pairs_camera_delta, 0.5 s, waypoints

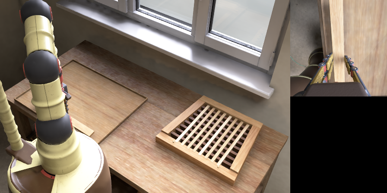R -420 88 1851, 0 73 68, 61 -54 58, 39. Base. Camera 1388, 0 -73 -68

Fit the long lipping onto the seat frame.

position x=+67 y=-17 z=-48 rotation rx=-0.6 ry=+0.0 rz=-0.3 grip=-8 | base forward=+0 left=+1 turn_left=+0.0
